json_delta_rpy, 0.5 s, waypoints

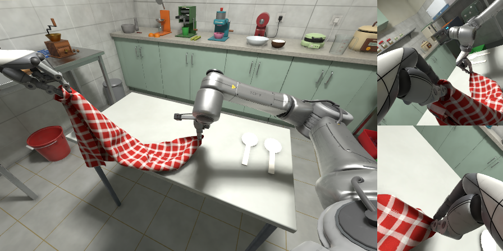R 572 -251 88, 0 0 -100, 90 -44 0, 0, tips 17 40 135, 18 56 136, 7 48 68, -11 47 60. L 633 153 323, 0 -43 -90, 0 90 -43, 0, tips 20 -57 131, 16 -72 135, 7 -49 68, -11 -46 60. Head -21 39. Camera 136 -31 534, 72 -28 -63, -36 -93 0

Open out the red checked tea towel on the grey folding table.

{"right": {"position": {"x": -4.9, "y": -19.7, "z": 51.0}, "grip": 0.01, "thumb": {"thumb_x": 6.0, "thumb_y": 44.0, "thumb_z": -25.0}, "index": {"index_x": 10.0, "index_y": -43.1, "index_z": -28.0}, "middle": {"middle_x": 0.0, "middle_y": 0.0, "middle_z": 1.0}, "ring": {"ring_x": 0.0, "ring_y": 0.1, "ring_z": 0.0}}, "left": {"position": {"x": 2.7, "y": 1.1, "z": 18.6}, "rotation": {"roll": 1.5, "pitch": 0.2, "yaw": 2.9}, "thumb": {"thumb_x": 3.9, "thumb_y": -31.5, "thumb_z": -21.8}, "index": {"index_x": 8.2, "index_y": 42.8, "index_z": -21.2}, "ring": {"ring_x": 0.0, "ring_y": 0.8, "ring_z": 0.6}}, "head": {"pan": 0.0, "tilt": -0.4}}
